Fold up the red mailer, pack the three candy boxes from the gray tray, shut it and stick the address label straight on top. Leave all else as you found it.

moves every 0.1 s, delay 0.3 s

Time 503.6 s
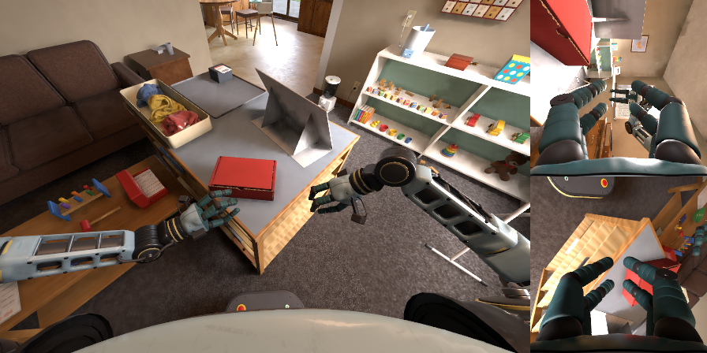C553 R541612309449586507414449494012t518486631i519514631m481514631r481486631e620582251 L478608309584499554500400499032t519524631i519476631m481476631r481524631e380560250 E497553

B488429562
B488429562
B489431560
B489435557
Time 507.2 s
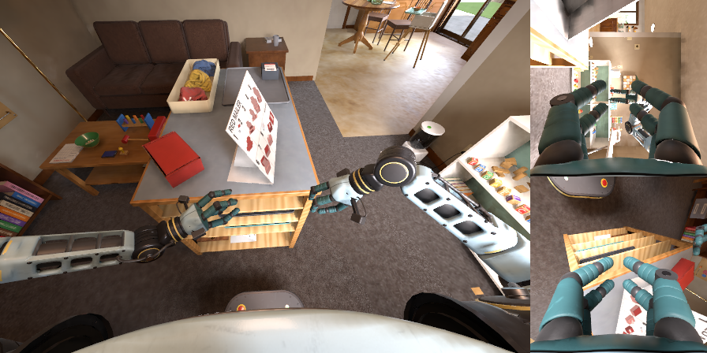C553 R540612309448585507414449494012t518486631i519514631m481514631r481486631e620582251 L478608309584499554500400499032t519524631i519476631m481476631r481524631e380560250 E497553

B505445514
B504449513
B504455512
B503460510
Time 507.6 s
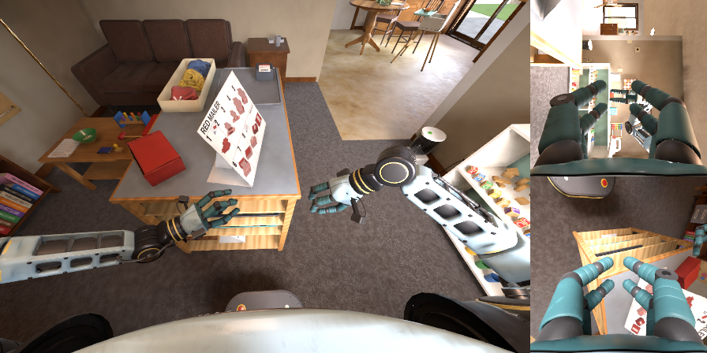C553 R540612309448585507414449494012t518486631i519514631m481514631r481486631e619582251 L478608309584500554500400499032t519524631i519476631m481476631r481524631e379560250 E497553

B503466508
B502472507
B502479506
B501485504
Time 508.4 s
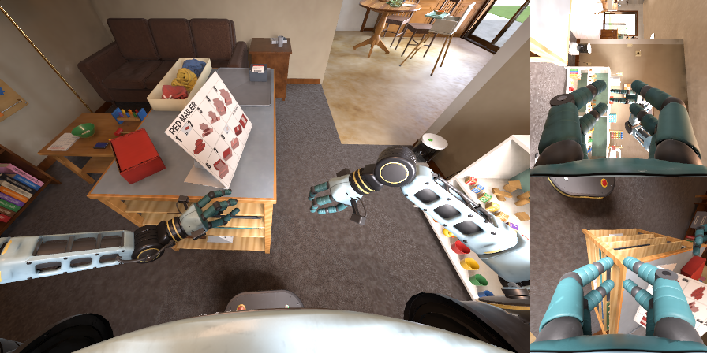C553 R540612309448585507414449494012t518486631i519514631m481514631r481486631e619582251 L478608309584500554500400499032t519524631i519476631m481476631r481524631e379560250 E497553

B503482516
B504475521
B505469527
B506464532
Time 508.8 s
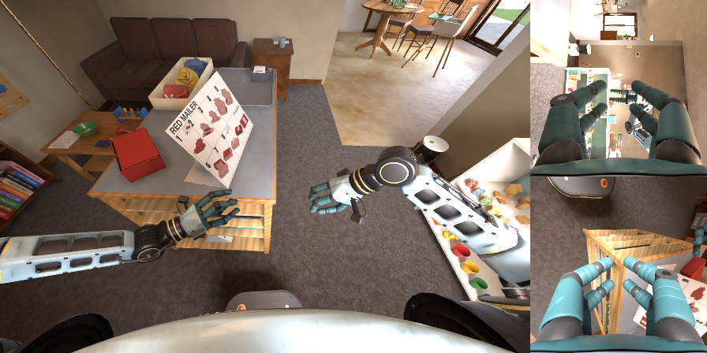C553 R541612309449586507414449494012t518486631i519514631m481514631r481486631e621582252 L479608309584499554499400499032t519524631i519476631m481476631r481524631e381560251 E497553

B507459537
B509454541
B510448546
B511444550
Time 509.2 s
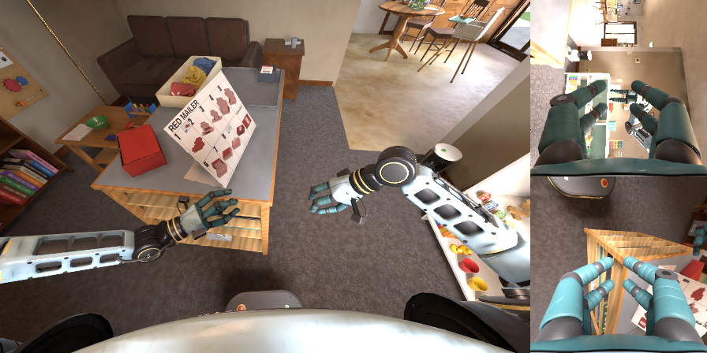C553 R540612309448585507414449494012t518486631i519514631m481514631r481486631e620582252 L478608309584499554500400499032t519524631i519476631m481476631r481524631e380560250 E497553

B512440553
B513437556
B513434559
B514432562
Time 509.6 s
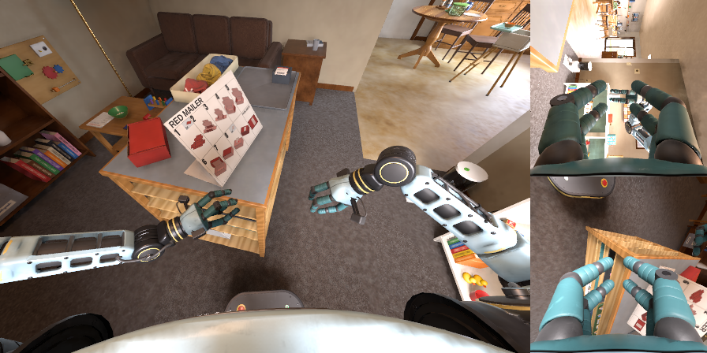C553 R540612309449586507414449494012t518486631i519514631m481514631r481486631e620582252 L478608309584499554500400499032t519524631i519476631m481476631r481524631e380560251 E497553

B514430563
B515428565
B515427565
B515426566
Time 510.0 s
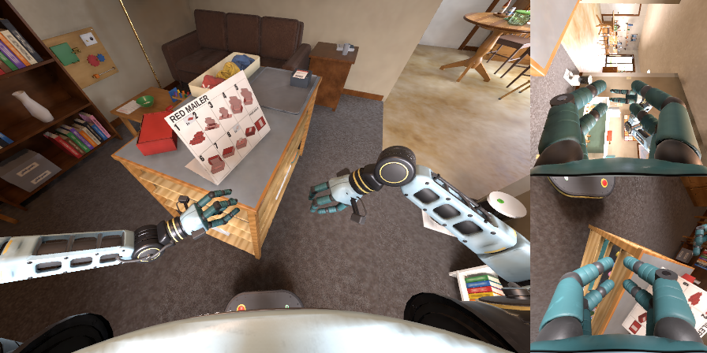C553 R540612309448585507414449494012t518486631i519514631m481514631r481486631e620582252 L478608309584499554500400499032t519524631i519476631m481476631r481524631e380560251 E497553

B515427565
B515428565
B515429563
B515431562
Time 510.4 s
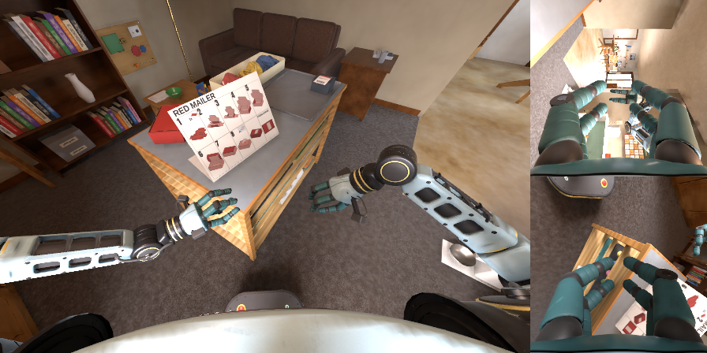C553 R540611309448585507414449494012t518486631i519514631m481514631r481486631e620582252 L478607309584499554500400499032t519524631i519476631m481476631r481524631e380560250 E497553

B514433560
B513436557
B512440554
B511444551
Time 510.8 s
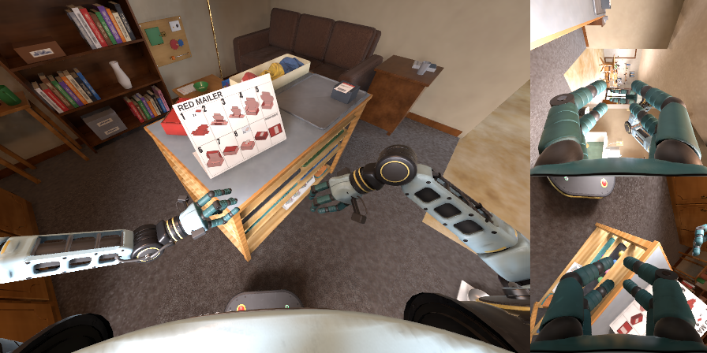C553 R540611309448585507414449494012t518486631i519514631m481514631r481486631e620582252 L478607309584499554500400499032t519524631i519476631m481476631r481524631e379560250 E497553

B510448547
B509452542
B508457538
B506463533
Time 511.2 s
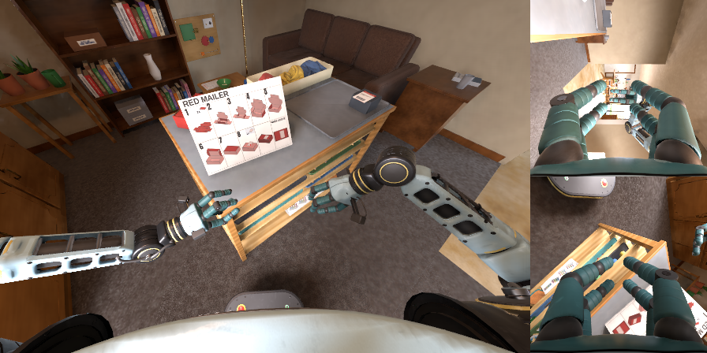C553 R540612309448585507414449494012t518486631i519514631m481514631r481486631e619582252 L478608309584500554500400499032t519524631i519476631m481476631r481524631e379560250 E497553

B505469528
B504474523
B503480518
B502487512
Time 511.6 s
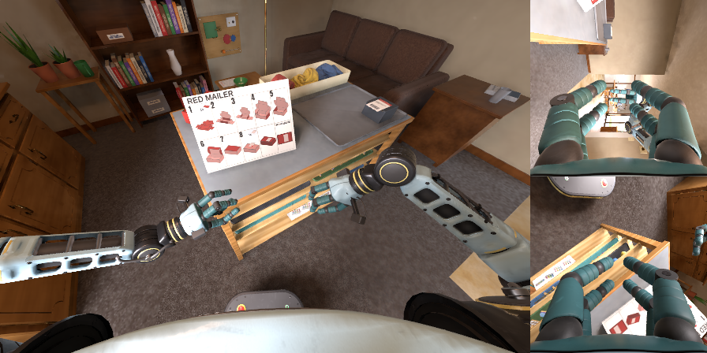C553 R540612309448585507414449494012t518486631i519514631m481514631r481486631e619582251 L478608309584500554500400499032t519524631i519476631m481476631r481524631e379560250 E497553

B501493506
B502496501
B504494499
B507489498
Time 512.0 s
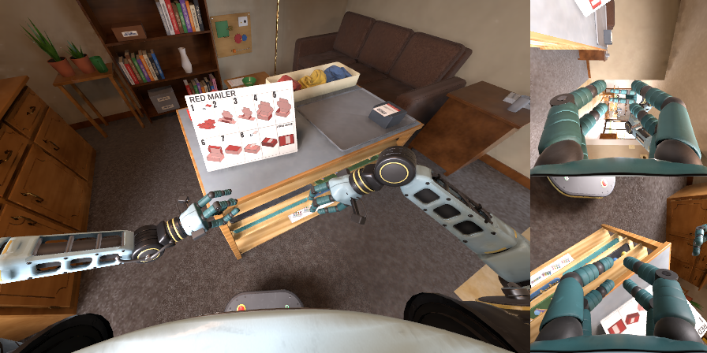C553 R540612309448585507414449494012t518486631i519514631m481514631r481486631e619582251 L478608309584500554500400499032t519524631i519476631m481476631r481524631e379560250 E497553

B511482498
B515475497
B519469497
B522464496
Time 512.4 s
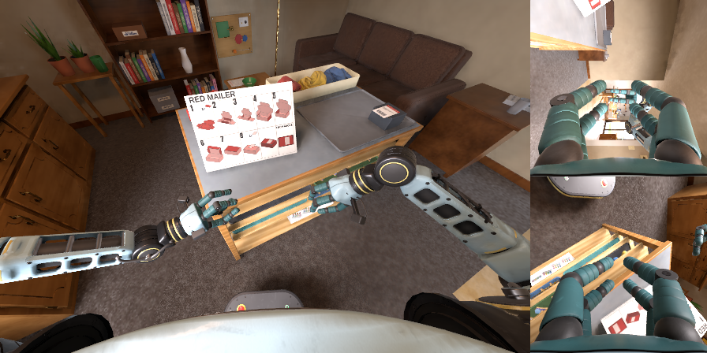C553 R541612309449586507414449494012t518486631i519514631m481514631r481486631e621582252 L479608309584499554499400499032t519524631i519476631m481476631r481524631e381560251 E497553

B526459496
B529455495
B531450495
B533446494
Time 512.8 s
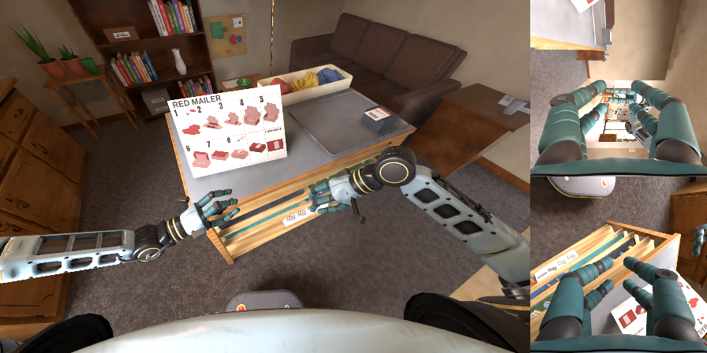C553 R540612309449585507414449494012t518486631i519514631m481514631r481486631e620582252 L478608309584499554500400499032t519524631i519476631m481476631r481524631e380560251 E497553

B535443494
B537440493
B538438493
B539436493
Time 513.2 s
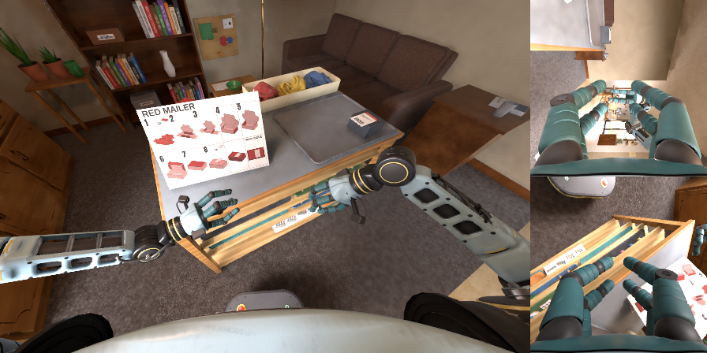C553 R540612309449586507414449494012t518486631i519514631m481514631r481486631e620582252 L478608309584499554499400499032t519524631i519476631m481476631r481524631e380560250 E497553

B540435493
B540435493
B540436493
B539436493
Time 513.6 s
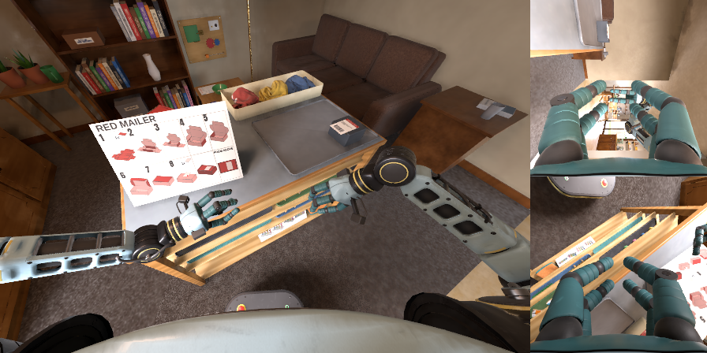C553 R540612309448585507414449494012t518486631i519514631m481514631r481486631e620582251 L478608309584499554500400499032t519524631i519476631m481476631r481524631e380560250 E497553

B538438493
B537440493
B535443493
B533446494
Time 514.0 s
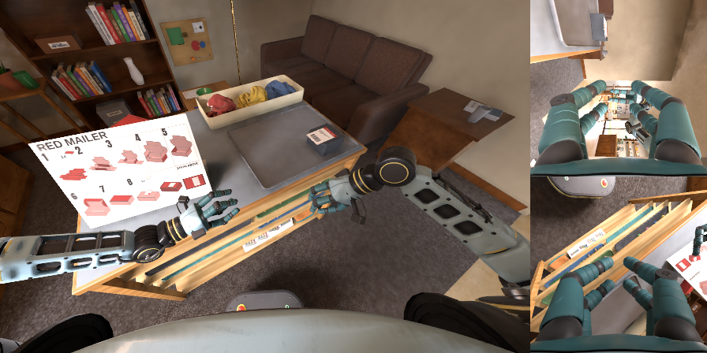C553 R540612309448585507414449494012t518486631i519514631m481514631r481486631e620582251 L478608309584499554500400499032t519524631i519476631m481476631r481524631e380560250 E497553

B531450495
B529454495
B526459495
B522464496
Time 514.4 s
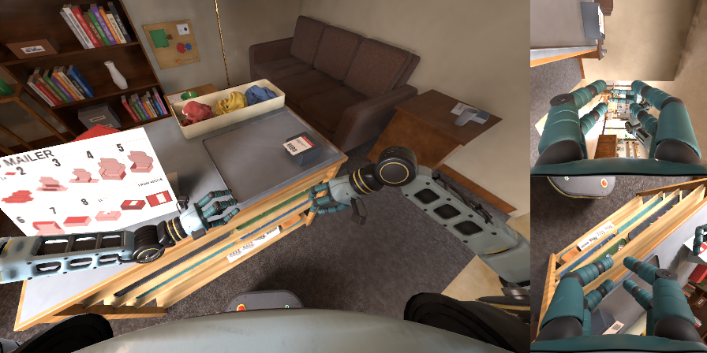C553 R540612309448585507414449494012t518486631i519514631m481514631r481486631e619582251 L478608308584500554500400500032t519524631i519476631m481476631r481524631e379560250 E497553

B519469497
B515475497
B511481498
B507488499
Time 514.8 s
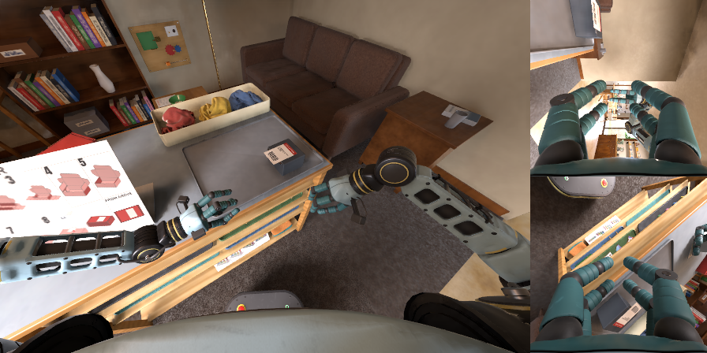C553 R540612309448585506414449494012t518486631i519514631m481514631r481486631e619582251 L478608308584500554500400500032t519524631i519476631m481476631r481524631e379560249 E497553

B504494500
hold
hold
hold
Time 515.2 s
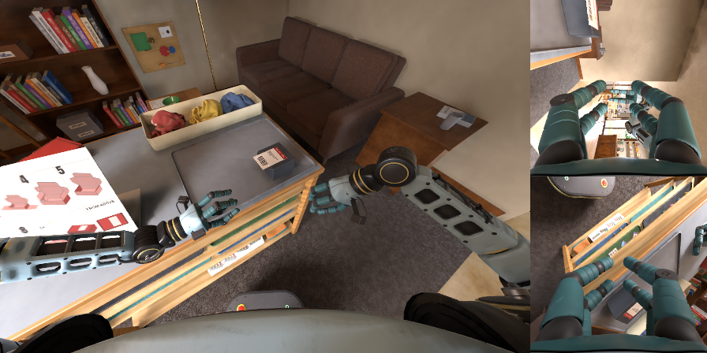C553 R540612309448585507414449494012t518486631i519514631m481514631r481486631e619582251 L478608308584500554500400499032t519524631i519476631m481476631r481524631e379560250 E497553

hold
hold
L501502506
L501503513e502504504
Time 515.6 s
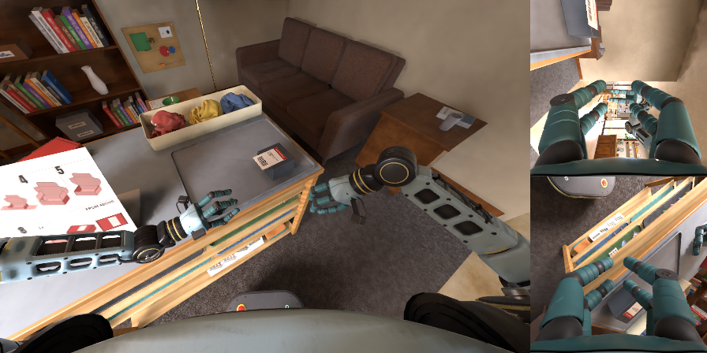C553 R540612309448585507414449494012t518486631i519514631m481514631r481486631e620582251 L478608309584499554500400499032t519524631i519476631m481476631r481524631e380560250 E497553

L501505523
L502508530499500501500
L502509536
L503510538
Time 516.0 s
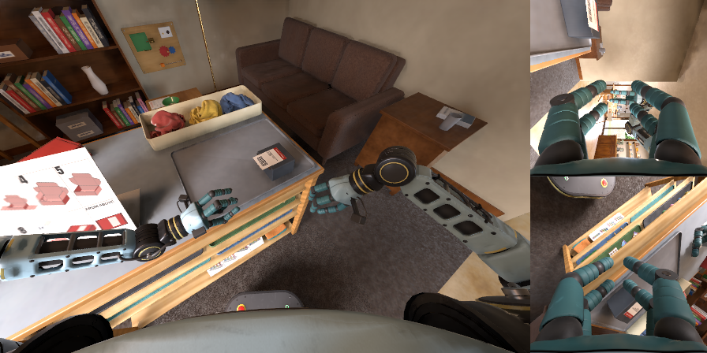C553 R540612309448585507414449494012t518486631i519514631m481514631r481486631e620582251 L478608311584499554500400499032t519524631i519476631m481476631r481524631e380560251 E497553

L504510537
L504511536499500501500
L505512536
L506513536499499502500
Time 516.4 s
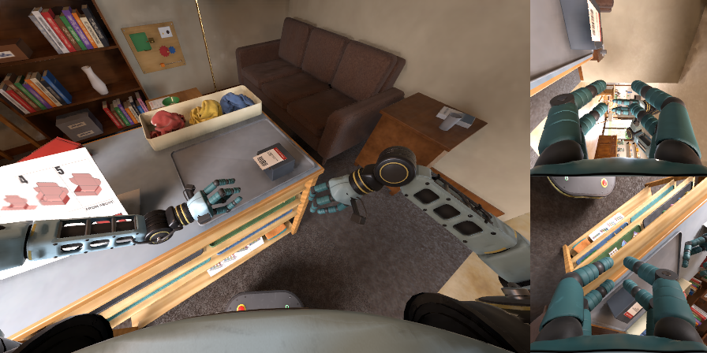C553 R540612309448585507414449494012t518486631i519514631m481514631r481486631e620582251 L479611321585500553500400500032t519524631i519476631m481476631r481524631e383563258 E497553

L507514536
L507515535
L508516535
L508517534
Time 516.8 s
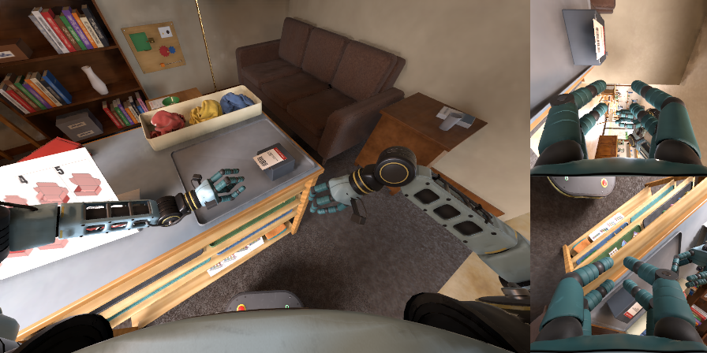C553 R540612309448585507414449494012t518486631i519514631m481514631r481486631e620582251 L480615334585501553501400501032t519524631i519476631m481476631r481524631e389564267 E497553

L510517533
L510518532
L509516527
L507514520
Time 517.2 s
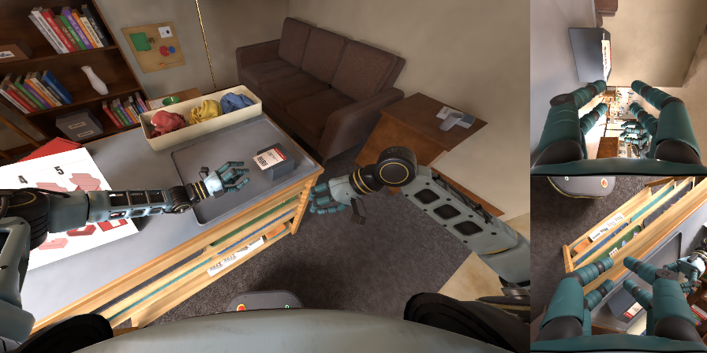C553 R540612309448585507414449494012t518486631i519514631m481514631r481486631e620582251 L483619346585502553502400501032t519524631i519476631m481476631r481524631e397568275 E497553

L505509512
L502505505
hold
hold
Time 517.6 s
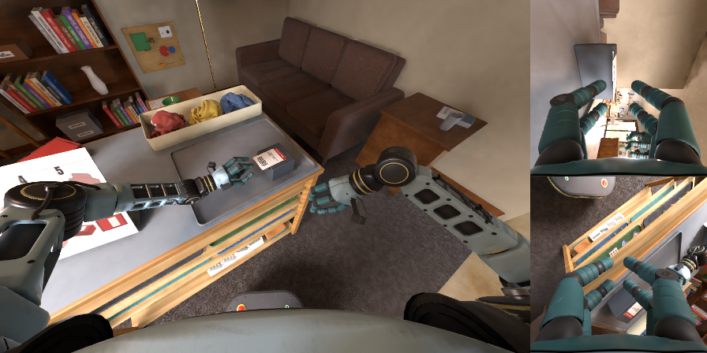C553 R540612309448585507414449494012t518486631i519514631m481514631r481486631e620582251 L486625355585502553502400501032t519524631i519476631m481476631r481524631e405571281 E497553

hold
hold
hold
L499501498
hold
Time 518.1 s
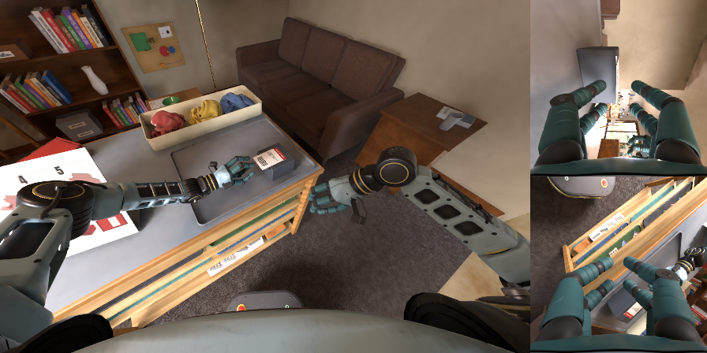C553 R540612309448585507414449494012t518486631i519514631m481514631r481486631e620582251 L487626357584502554502400501032t519524631i519476631m481476631r481524631e407572281 E497553

hold
L500501499
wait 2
L502501501
L505501502
L509501504
L511501506
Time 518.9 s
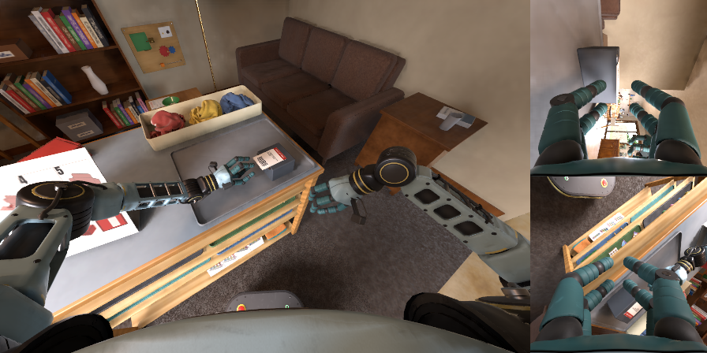C553 R540612309448585507414449494012t518486631i519514631m481514631r481486631e620582251 L486626357584502554502400501032t519524631i519476631m481476631r481524631e407572281 E497553

L513501507501500499500
L514501508
L514501508501500499500
L514501508
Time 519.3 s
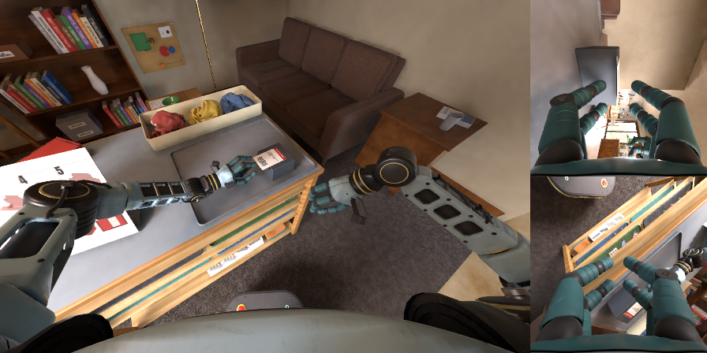C553 R540612309448585507414449494012t518486631i519514631m481514631r481486631e620582251 L489626358584502554502400501032t519524631i519476631m481476631r481524631e409573282 E497553

L512501506500500499500
L509501505
hold
L502501501
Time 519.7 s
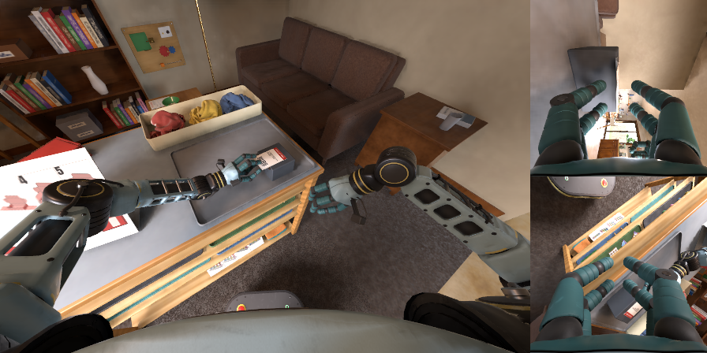C553 R540612309448585507414449494012t518486631i519514631m481514631r481486631e620582251 L494626361585501553501400500032t519524631i519476631m481476631r481524631e414575284 E497553

hold
hold
hold
L500500499t500494500i500505500m500505500r500495500
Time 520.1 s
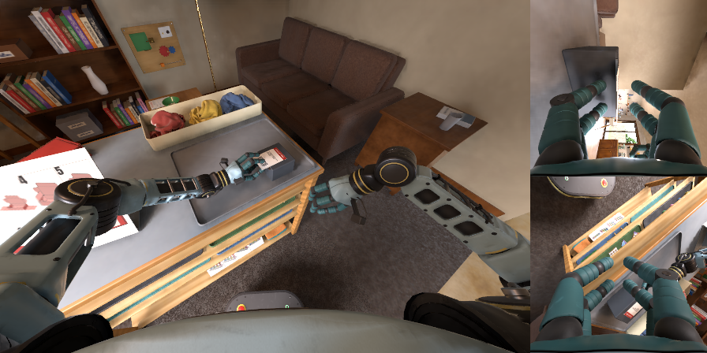C553 R540612309448585507414449494012t518486631i519514631m481514631r481486631e620582251 L496626363585500553500400501032t519524631i519476631m481476631r481524631e416576285 E497553

hold
Lt500494500i500505500m500505500r500495500
Lt500494500i500505500m500505500r500495500
Lt500494500i500505500m500505500r500495500
Lt500494500i500505500m500505500r500495500
Lt500494500i500505500m500505500r500495500
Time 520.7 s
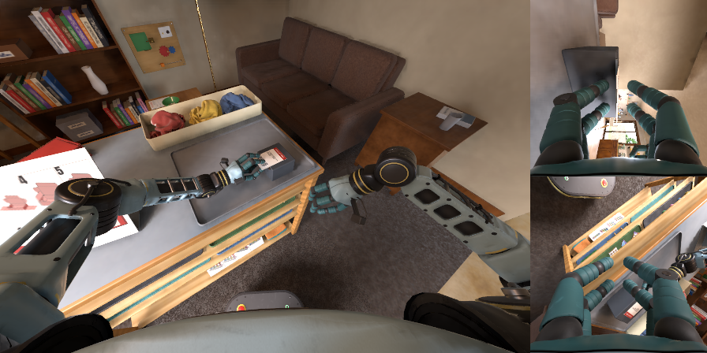C553 R540612309448585507414449494012t518486631i519514631m481514631r481486631e620582251 L496626363584500554500400501022t519519631i519480631m481480631r481520631e416576285 E497553

Lt500494500i500505500m500505500r500495500
Lt500494500i500505500m500505500r500495500
Lt500495500i500505500m500505500r500495500
Li500505500m500505500r500495500
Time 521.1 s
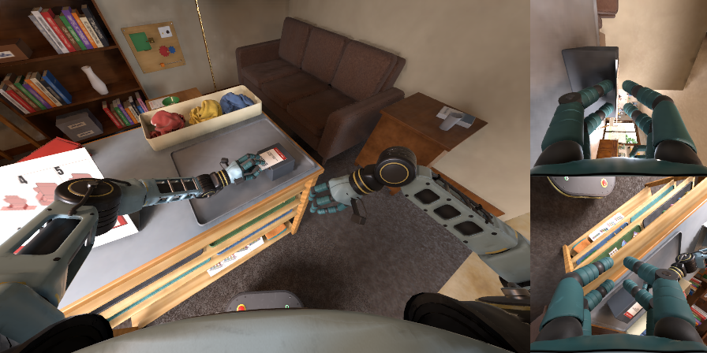C553 R540612309448585507414449494012t518486631i519514631m481514631r481486631e620582251 L496626363584500554500400501009t519511631i519486631m481486631r481514631e416576285 E497553

Li500505500m500505500r500495500
Lt500498499i500502499m500501499r500498499
Lt500491495i500512494m500511494r500489494
Lt500484491i500521488m500520488r500480488
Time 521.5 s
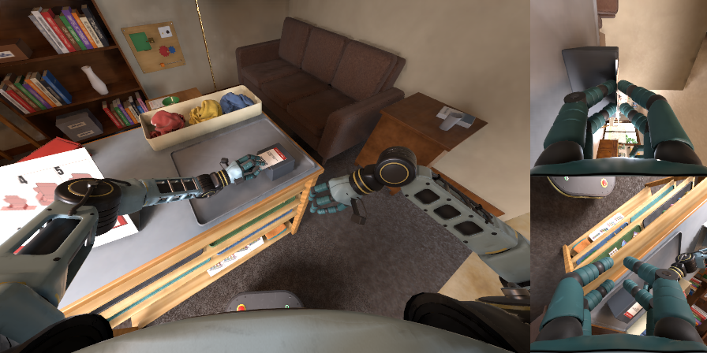C553 R540612309448585507414449494012t518486631i519514631m481514631r481486631e620582251 L496626363584500554500400501000t518506632i519491631m481491631r481509631e416576285 E497553

Lt500481489i500527483m500526484r500475484
hold
Lr500477486
hold
